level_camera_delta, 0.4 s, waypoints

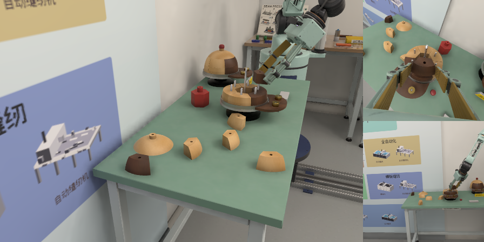R 324 345 1143, -65 76 -7, -10 0 99, 81. Base. Camera 512, -1 43 90, 100 2 0

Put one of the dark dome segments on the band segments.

R500510499500500500490
